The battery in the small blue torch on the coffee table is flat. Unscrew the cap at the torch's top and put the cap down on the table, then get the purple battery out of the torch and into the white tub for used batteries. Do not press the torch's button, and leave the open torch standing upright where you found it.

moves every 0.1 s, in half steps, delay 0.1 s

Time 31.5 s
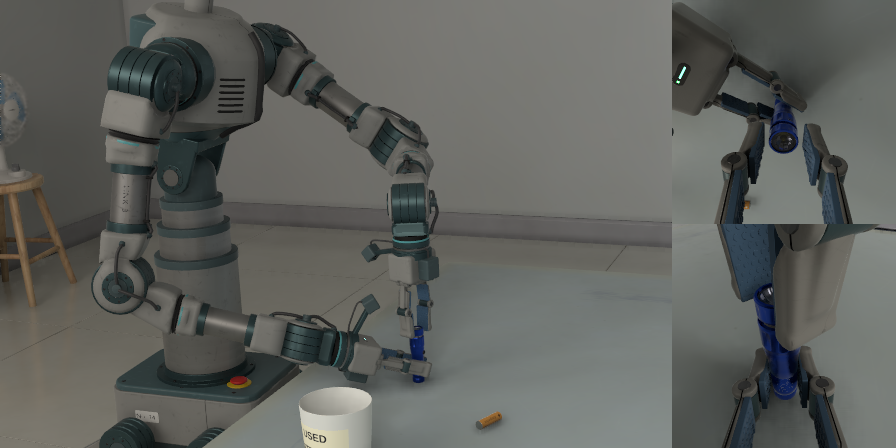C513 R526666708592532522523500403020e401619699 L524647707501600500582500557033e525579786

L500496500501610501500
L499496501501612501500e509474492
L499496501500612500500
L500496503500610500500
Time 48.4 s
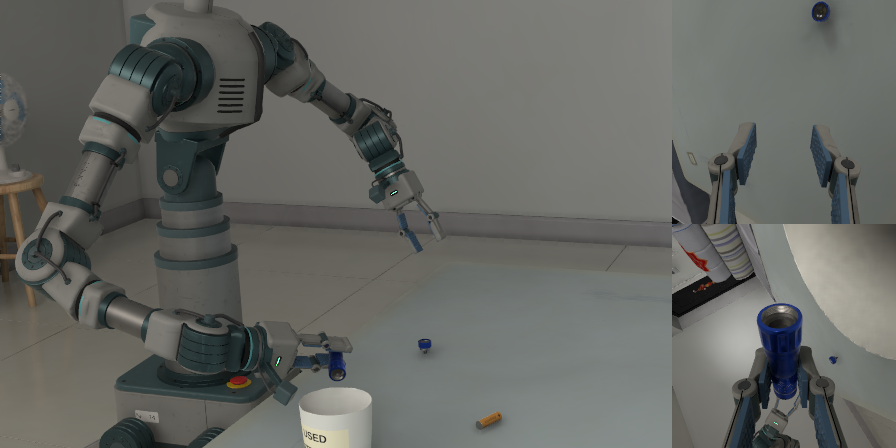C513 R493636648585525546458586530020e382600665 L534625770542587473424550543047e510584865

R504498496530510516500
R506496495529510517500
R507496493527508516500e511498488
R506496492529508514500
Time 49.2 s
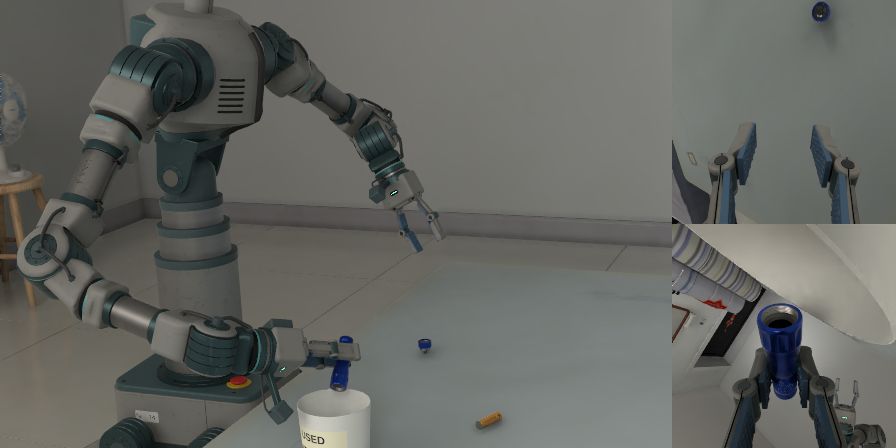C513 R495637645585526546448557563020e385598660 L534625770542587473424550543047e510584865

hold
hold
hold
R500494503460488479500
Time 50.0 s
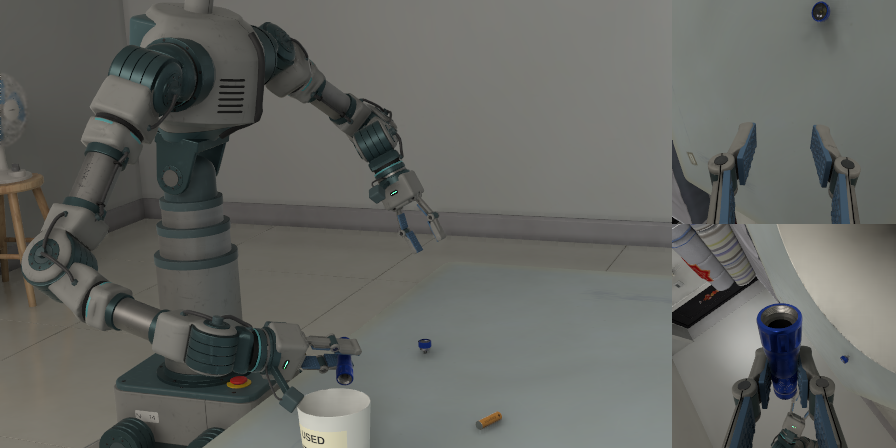C513 R495636645585525546464592515020e386602665 L534626770542587473424550543047e510584865

R501492501405470450500
R501492501405470450500
R502494509411474454500
R517500541434484468500e508522536
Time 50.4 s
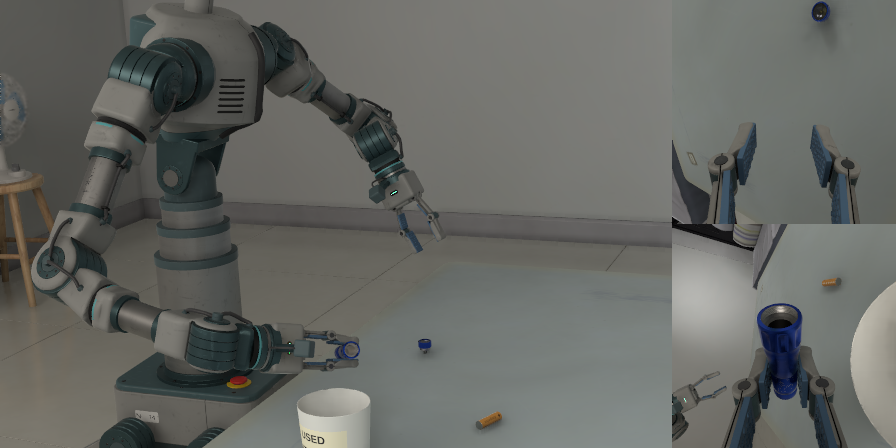C513 R495635645585526546504584446020e388606669 L534626770542587473424550543047e510584865

R534508574460494485500e504524547
R543512590471500491500e503524548
R543512593474500491500e504522547
R541512592475500493500e507520547
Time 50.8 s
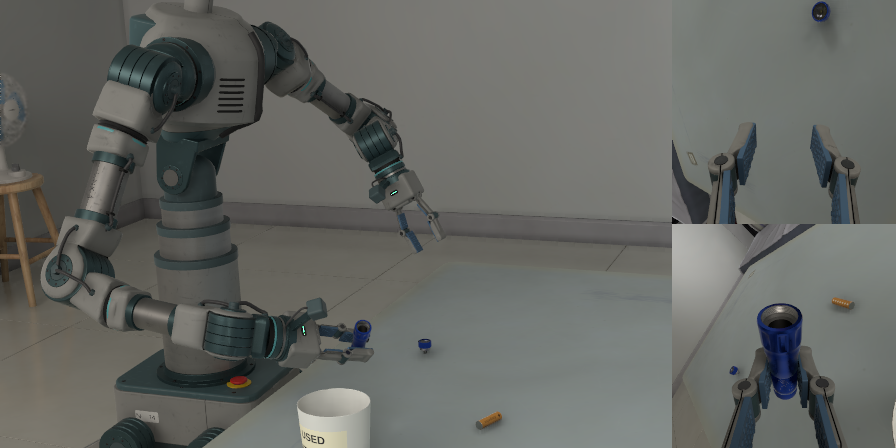C513 R503637661586529542517561423020e388611680 L534626771542587473424550543047e510584865

R543512593475500493500e511520546
R541512592475500493500e514520546
R541512592475500493500e517518549
R543512593472500493500e522518552
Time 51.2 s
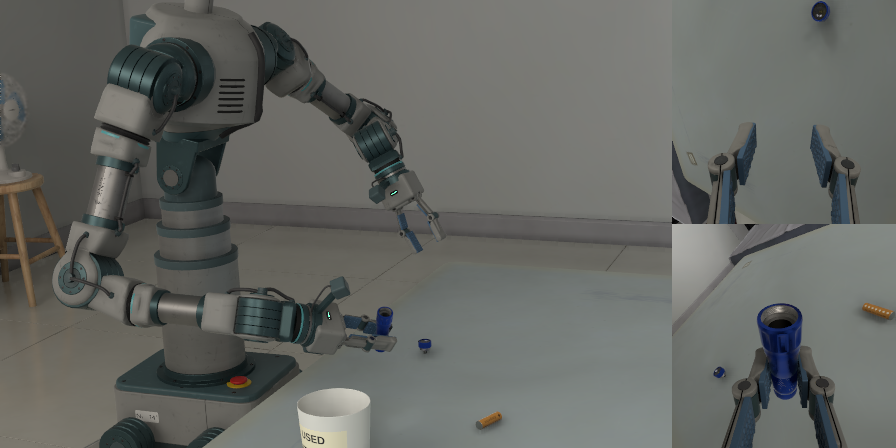C513 R512641680588532536520544413020e391615691 L534626771542587473424550543047e510584865

R541512592472500493500e525518555 L499498501
R541514589474500491500e528516558
R540520585474500491500
R530544567472500493500
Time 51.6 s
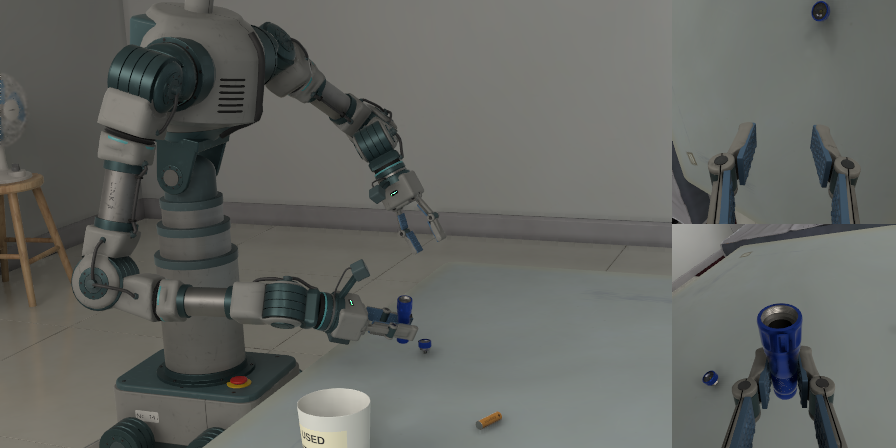C513 R522644700590533530522524406020e396618703 L534626771542587473424550542047e510584865

R517566544471500494500
R506570519476500494500
R500560503482500495500
R496546496487500498500
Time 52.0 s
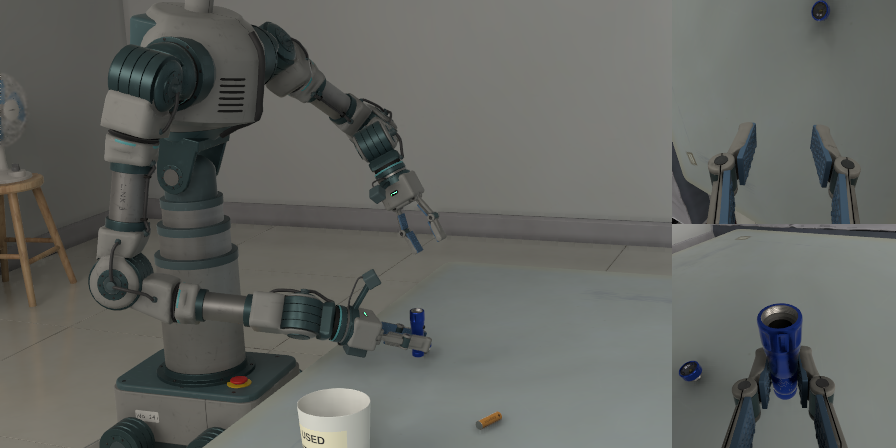C513 R526658709592533523523504403020e400619702 L534626771542587473424550542047e510584865

R496532496
R496524498
R496520498
R497510497
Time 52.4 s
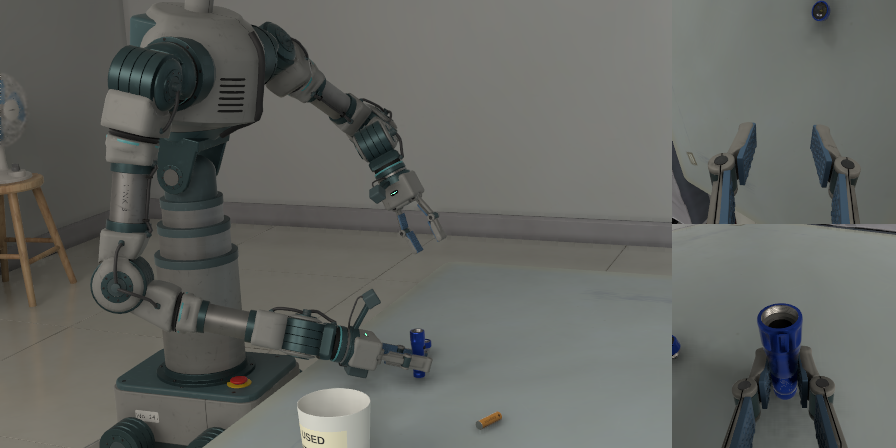C513 R526665709592533522523500403020e401619698 L534626771542587473424550542047e510584865

hold
hold
R499500499499500501533
hold
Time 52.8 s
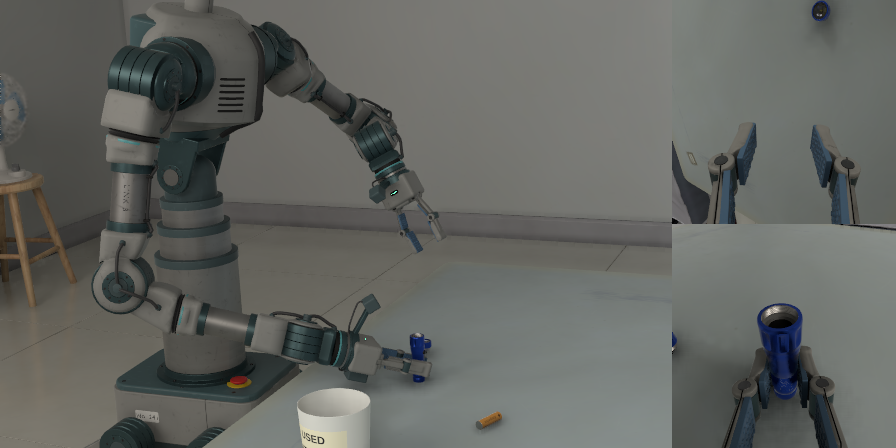C513 R526666708592533522523500403020e401619698 L534626771542587473424550542047e510584865

hold
hold
hold
hold
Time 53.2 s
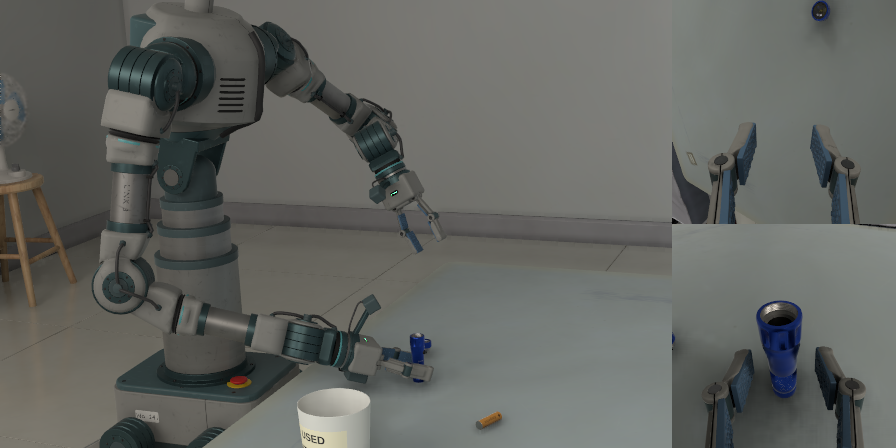C513 R526666708592533522523500403053e401619698 L534626771542587473424550542047e510584865

R496494501501500499505
R485488498
R469478492500500500507
R448464487
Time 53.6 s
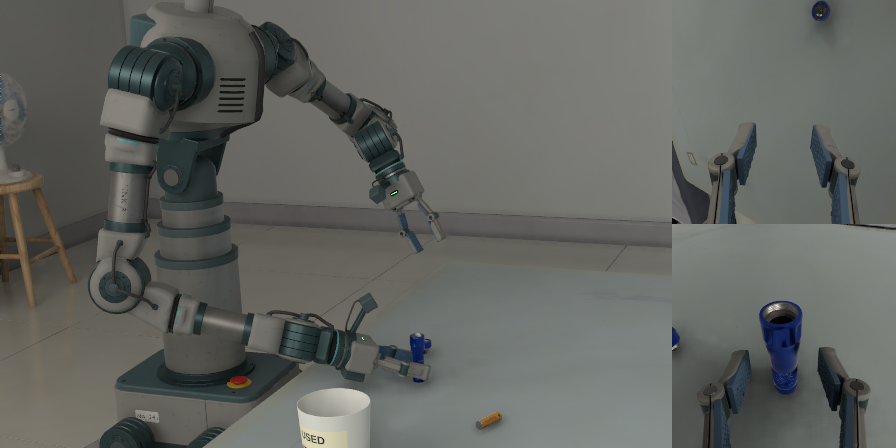C513 R523664708592533522523500403062e397618697 L534626771542587473424550542047e510584865

R434450486
R438434491500498506500e435484541
R448422493496498514500
R456416493494500521500
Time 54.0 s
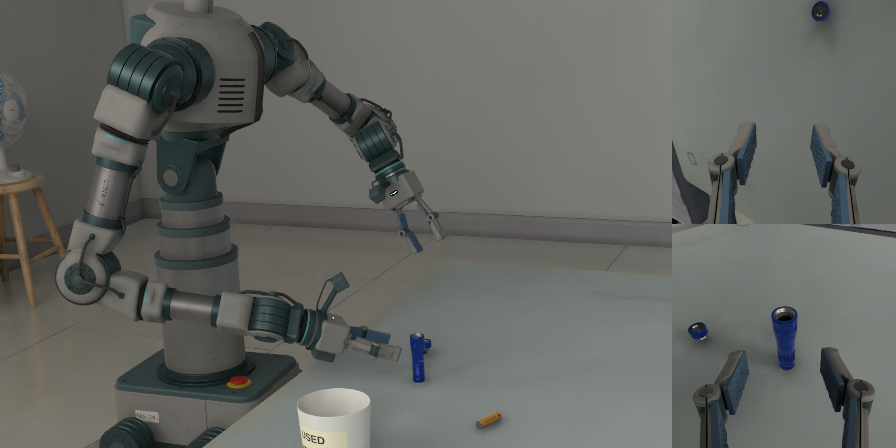C513 R510651705589539522524500403062e383614706 L534626771542587473424550543047e510584865

R464414492494500524500
R469422490494500524500
R476434491496500520500
R482452495498500513500
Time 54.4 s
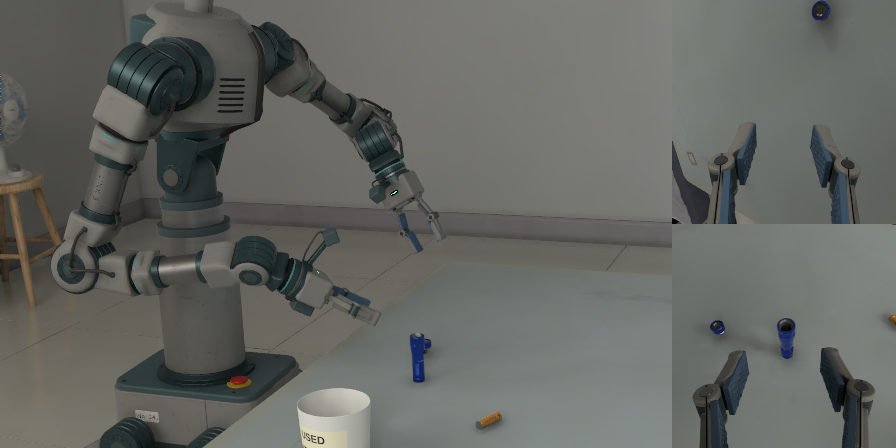C513 R503635703582554519523500403062e382613714 L534626771542587473424550542047e510584865

R489470499499500508500
R494484500
hold
hold
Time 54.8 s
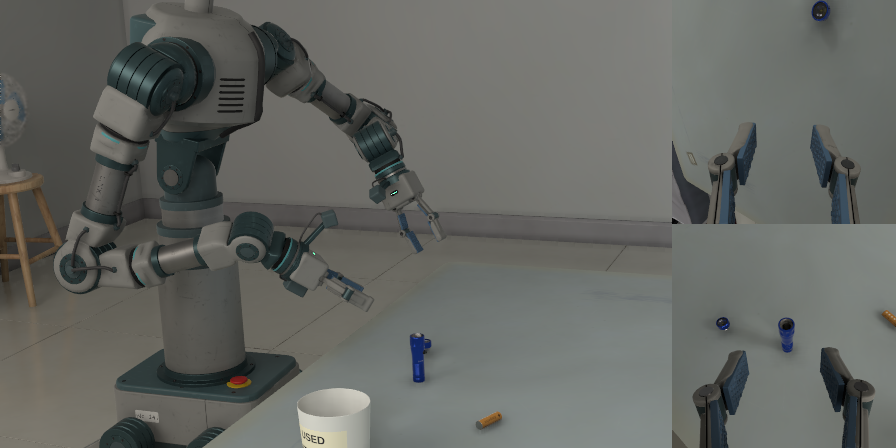C513 R501631702579558519523500403062e382614715 L534626771542587473424550542047e510584865

hold
hold
hold
hold
